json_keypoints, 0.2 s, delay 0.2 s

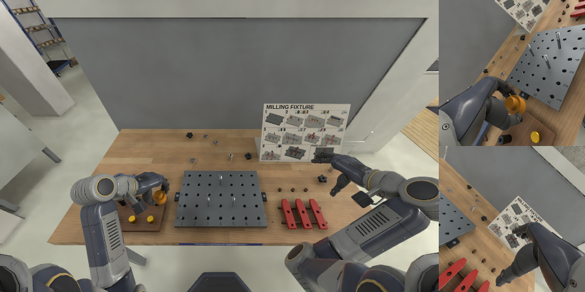R 417 -356 1070, 29 7 -96, 93 23 30, 96, tips 15 -12 123, 21 106 124, 4 106 125, -13 107 122, -28 104 102. L 392 220 983, -1 0 -100, -86 50 1, 37, tips 15 -20 124, 24 -72 125, 6 -71 125, -10 -42 56, -22 -41 51. Base. Head 0 46. Camera 114 0 1530, 70 0 -72, 0 -100 0
{"right": {"points": [382.9, -364.3, 1185.1, 363.6, -369.1, 1053.3, 471.1, -342.2, 1087.7], "thumb": [15.0, -12.0, 123.1], "index": [21.1, 105.7, 124.2], "middle": [4.0, 106.2, 125.3], "ring": [-12.5, 106.7, 121.6], "little": [-28.1, 104.4, 102.2]}, "left": {"points": [392.5, 220.5, 1102.7, 367.1, 234.8, 982.9, 416.0, 206.2, 982.6], "thumb": [15.1, -19.8, 124.3], "index": [24.2, -72.0, 125.5], "middle": [5.6, -70.9, 125.5], "ring": [-10.3, -42.2, 55.8], "little": [-21.8, -41.5, 50.9]}, "base": [0.0, 0.0, 0.000], "head": [-0.003, 0.798]}

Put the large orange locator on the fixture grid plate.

{"right": {"points": [382.6, -364.6, 1185.1, 363.4, -369.4, 1053.2, 470.8, -342.4, 1087.7], "thumb": [14.9, -11.9, 123.1], "index": [21.1, 105.6, 124.3], "middle": [3.9, 106.2, 125.3], "ring": [-12.6, 106.7, 121.6], "little": [-28.2, 104.3, 102.2]}, "left": {"points": [428.3, 133.1, 1102.3, 409.9, 143.3, 982.3, 446.1, 122.2, 982.3], "thumb": [16.3, -36.1, 121.2], "index": [22.8, -63.1, 124.3], "middle": [5.5, -62.8, 123.1], "ring": [-10.5, -42.5, 55.6], "little": [-21.4, -41.5, 50.8]}}
